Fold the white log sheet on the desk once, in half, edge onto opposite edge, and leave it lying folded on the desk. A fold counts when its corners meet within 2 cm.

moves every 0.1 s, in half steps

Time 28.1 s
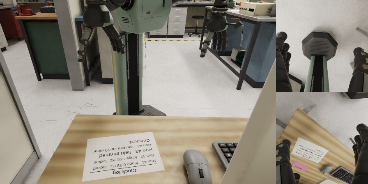C529 R470547402500600500573500568126t500425645i523574647m500574647r477574647e414454447 L584559452500600500427500432126t500576645i523426647m500426647r477426647e615466517

R499498502 L501498503
R504508491500504500500t500503500i500496500m500496500r500496500
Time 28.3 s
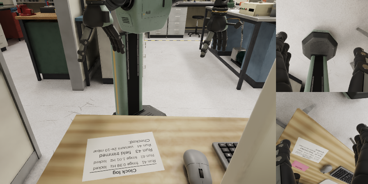C529 R470547402500600500574500568126t500425645i523574647m500574647r477574647e414454447 L584559452500600500427500432126t500576645i523426647m500426647r477426647e615467517

R511522472500510500500t500507500i500493500m500493500r500493500
R518536453500518500500t500510500i500490500m500490500r500490500 L499500502
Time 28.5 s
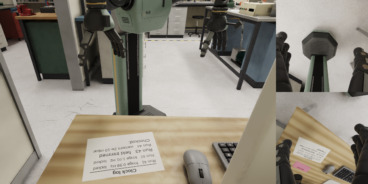C529 R472550398499600500577500564121t500429645i523568647m500568647r477568647e415455443 L584559452500600500427500432126t500576645i523426647m500426647r477426647e615466517

R524546437500522500500t500502501i500499500m500499500r500499500
R527554429498524499500t500505502i500499501m500499501r500499501
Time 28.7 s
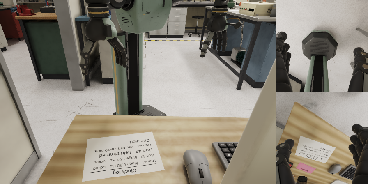C529 R475556390499600501582500557117t500432646i523566647m500566647r477566647e419458436 L584559452500600500427500432126t500576645i523426647m500426647r477426647e615467516

R528556427498526499500t500499499i500499499m500499499r500499499
R528554427498526499500t500502499
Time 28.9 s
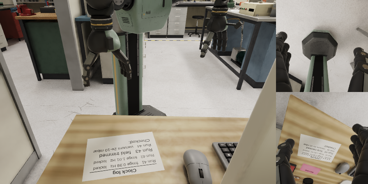C529 R478563382499600501588500548114t500433646i523565647m500565647r477565647e424461429 L584559452500600500427500432126t500576645i523426647m500426647r477426647e615467516

R528552427498526499500t500502498i500497499m500497499r500497499
R526552427498526499500t500500499i500501500m500501500r500501500
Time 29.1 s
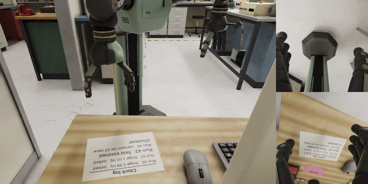C529 R481569373499600501592500539112t500434645i523563646m500563646r477563646e430464422 L584559452500600500427500432126t500576645i523426647m500426647r477426647e615466517

R526554427498524499500t500504501i500498501m500498501r500498501
R528554427498524499500t500500499i500499500m500499500r500499500
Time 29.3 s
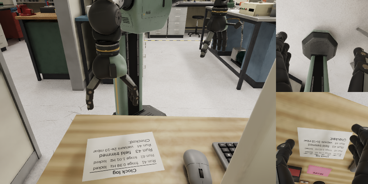C529 R483575365499600501595501531111t500434645i523564647m500564647r477564647e438467417 L584559452500600500427500432126t500576645i523426647m500426647r477426647e615466517

R528554427498526499500t500501500i500499500m500499500r500499500
R524544438496522499500t500504500i500498500m500498500r500498500
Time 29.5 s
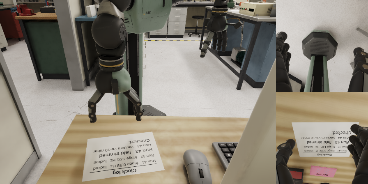C529 R486581357499600501598501521110t500435645i523563647m500563647r477563647e446471412 L584559452500600500427500432126t500576645i523426647m500426647r477426647e615466517

R520532454497516497500t500501500i500501500m500501500r500501500
R513516473499510497500
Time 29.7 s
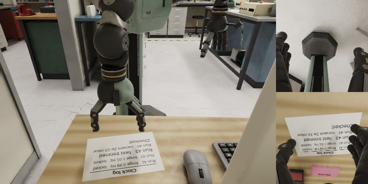C529 R488585352500600501599500516108t500437645i523563647m500563647r477563647e451474409 L584559452500600500427500432126t500576645i523426647m500426647r477426647e615466517

R505504491t500499500i500501500m500501500r500501500
R502498501
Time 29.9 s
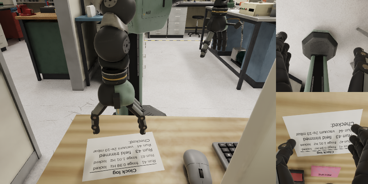C529 R488585351500600501599500515109t500436645i523563647m500563647r477563647e452475408 L584559452500600500427500432126t500576645i523426647m500426647r477426647e615466517

hold
hold
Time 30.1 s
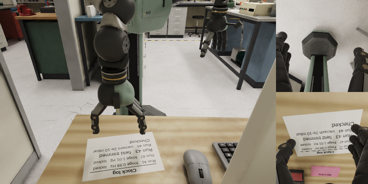C529 R488585351500600500599500515110t500436645i523563647m500563647r477563647e452475408 L584559452500600500427500431126t500576645i523426647m500426647r477426647e615466517

hold
R500496504
R500494504
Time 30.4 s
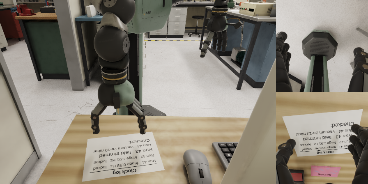C529 R488585352500600500599500515110t500436645i523563647m500563647r477563647e452475408 L584559452500600500427500431126t500576645i523426647m500426647r477426647e615466517

R500494504
hold
hold
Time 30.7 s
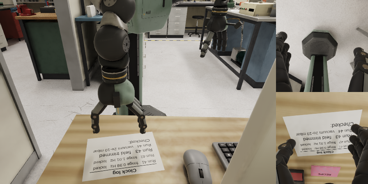C529 R488585352500600500599500515110t500436645i523563647m500563647r477563647e452475408 L584559452500600500427500432126t500576645i523426647m500426647r477426647e615466517

R500500500
R502518488
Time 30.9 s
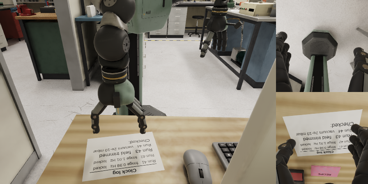C529 R488585352500600500599500515110t500436645i523563647m500563647r477563647e452475408 L584559452500600500427500432126t500576645i523426647m500426647r477426647e615466517

R504536478
R506546474
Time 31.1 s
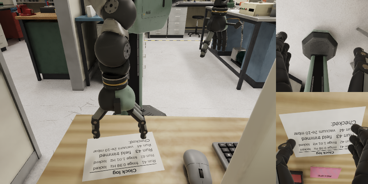C529 R489589349500600501599500515110t500436645i523563647m500563647r477563647e455478407 L584559452500600500427500432126t500576645i523426647m500426647r477426647e615466517

R506544474
R505536481
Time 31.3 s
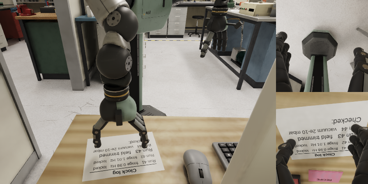C529 R490594346500600501599500515110t500436645i523563647m500563647r477563647e459482405 L584559452500600500427500432126t500576645i523426647m500426647r477426647e615466517

R502528490
R501522498
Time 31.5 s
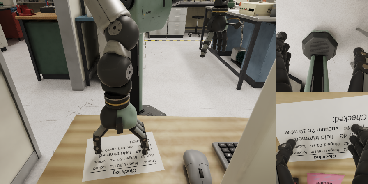C529 R490598344500600501599500515110t500436645i523563647m500563647r477563647e461484404 L584559452500600500427500432126t500576645i523426647m500426647r477426647e615466517

R502516501
R499508502
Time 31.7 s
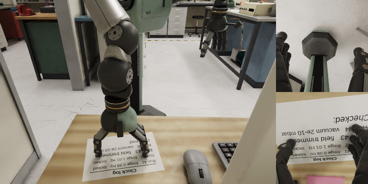C529 R490600344500600500599500515110t500435645i523563647m500563647r477563647e462485403 L584559452500600500427500432126t500576645i523426647m500426647r477426647e615466517

R499510502
hold
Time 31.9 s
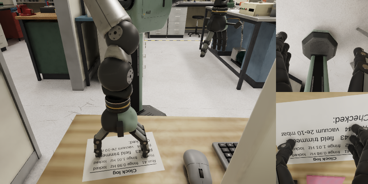C529 R490600344500600500599500515111t500435645i523563647m500563647r477563647e462486403 L584559452500600500427500432126t500576645i523426647m500426647r477426647e615466517

hold
R497506503t500503500i500499500m500499500r500499500
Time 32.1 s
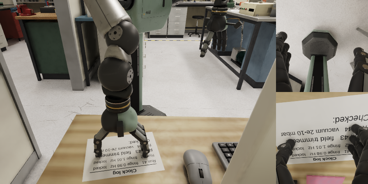C529 R490600344500600500599500515111t500435645i523563647m500563647r477563647e462486403 L584559452500600500427500432126t500576645i523426647m500426647r477426647e615467516

R497504503t500506500i500496500m500496500r500495500
L499498502
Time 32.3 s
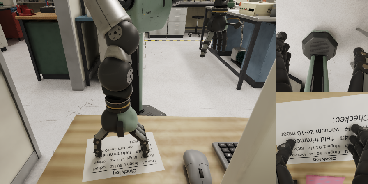C529 R490600344500600500599500515110t500435644i523563647m500563647r477563647e462486403 L584559452500600500427500431126t500576645i523426647m500426647r477426647e615467516

R497502503i500495500m500495500r500495500
Ri500496500m500496500r500496500
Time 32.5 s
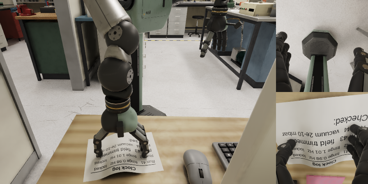C529 R490600344500600500599500515106t500437644i523560647m500560647r477560646e462486403 L584559452500600500427500431126t500576645i523426647m500426647r477426647e615466516

R499502504t500501501i500499500m500499500r500499500
Rt500505502i500498501m500497501r500497501
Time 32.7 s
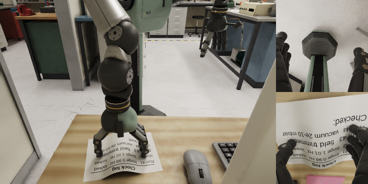C529 R490600344500600500599500515104t500437644i523559647m500559646r477559646e462486403 L584559452500600500427500432126t500576645i523426647m500426647r477426647e615466517

Rt500510502i500496501m500495501r500495501
Rt500511502i500495501r500494501
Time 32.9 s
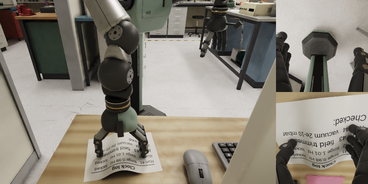C529 R490599344500600500599500515100t500439645i523558647m500557647r477557647e462485403 L584559452500600500427500432126t500576645i523426647m500426647r477426647e615466517

hold
Rt500509501i500496500m500496500r500496500
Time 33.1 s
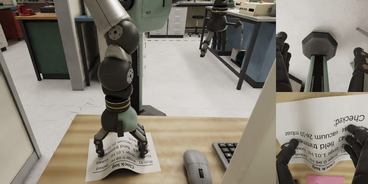C529 R490599344500600500599500515095t500442646i523556647m500555647r477555647e462485403 L584559452500600500427500432126t500576645i523426647m500426647r477426647e615466517

Ri500496500r500496500
Rt500508500m500497500
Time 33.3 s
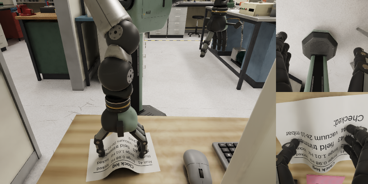C529 R490599344500600500599500515092t500444646i523554647m500554647r477553647e462485403 L584559452500600500427500432126t500576645i523426647m500426647r477426647e615466517

Rt500508500i500496500m500496500r500496500
Rt500508500i500496500m500496500r500496500
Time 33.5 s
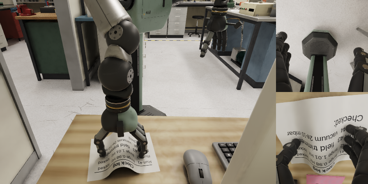C529 R490599344500600500599500515088t500446646i523553647m500552647r477552647e462485403 L584559452500600500427500432126t500576645i523426647m500426647r477426647e615466516

Rt500508500i500495500m500495500r500495500
R499502504t500508500i500495500m500495500r500495500
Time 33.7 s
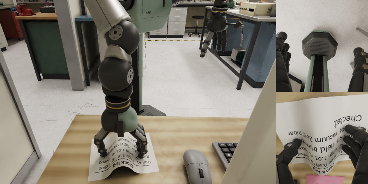C529 R490599344500600500599500515084t500449645i523551647m500550647r477550647e462485403 L584559452500600500427500432126t500576645i523426647m500426647r477426647e615466517

Ri500495500r500495500
Rt500507500i500495500m500496500r500496500
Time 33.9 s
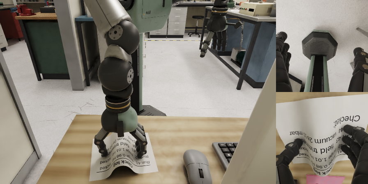C529 R490599344500600500599500515079t500451645i523548647m500548647r477548647e462485403 L584559452500600500427500432126t500576645i523426647m500426647r477426647e615466517

R498500506t500507500m500496500r500495500
Rt500507500i500495500m500496500
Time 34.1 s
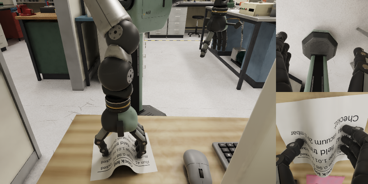C529 R490599344500600500599500515074t500454645i523546647m500546647r477545647e462485403 L584559452500600500427500432126t500576645i523426647m500426647r477426647e615466517

R497498503t500507500m500495500r500495500
Rt500507500i500495500m500495500r500495500
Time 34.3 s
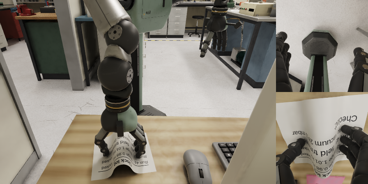C529 R490599344500600500599500515069t500457645i523544647m500544647r477543647e462485403 L584559452500600500427500432126t500576645i523426647m500426647r477426647e615466517

R499496504t500508499i500494500m500494500r500494500
R499494504t500508499i500493500m500494500r500493500
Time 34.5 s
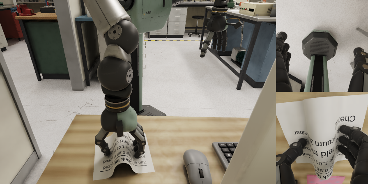C529 R490599344500600500599500515062t500461645i523541647m500541647r477540647e461485403 L584559452500600500427500432126t500576645i523426647m500426647r477426647e615466517

R499492502t500508499i500493500m500493500r500493500
R501488503t500507499i500493499m500493499r500493499
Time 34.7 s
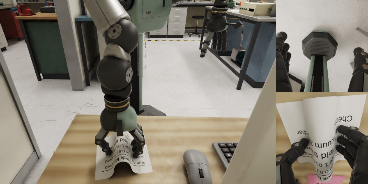C529 R490598344500600500599500515054t500465644i523537647m500537647r477536647e461485404 L584559452500600500427500432126t500576645i523426647m500426647r477426647e615466517

R501484503t500507499i500493499m500493499r500493499
R500478504t500507499i500493499m500493499r500493499
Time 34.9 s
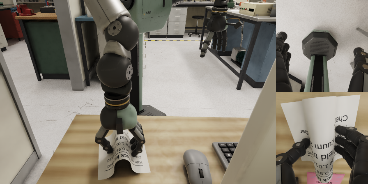C529 R490597344500600500599500515047t500468644i523533646m500533646r477532646e461484404 L584559452500600500427500432126t500576645i523426647m500426647r477426647e615466517

R500476504t500506499i500494500m500494500r500494500
R499472502t500506499i500495500m500495500r500495500
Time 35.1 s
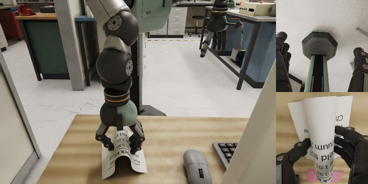C529 R490594344500600500599500515040t500471643i523530646m500529646r477529646e460482404 L584559452500600500427500432126t500576645i523426647m500426647r477426647e615466517

R499472502t500506500i500495500m500495500r500495500
R499470502t500505500i500495500m500496500r500495500
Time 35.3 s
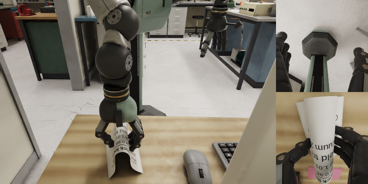C529 R490591344500600500599500515035t500474643i523527646m500527646r477526646e460481405 L584559452500600500427500432126t500576645i523426647m500426647r477426647e615466517

R499470502t500505500i500495500m500496500r500495500
R499472504t500505500i500495500m500496500r500495500
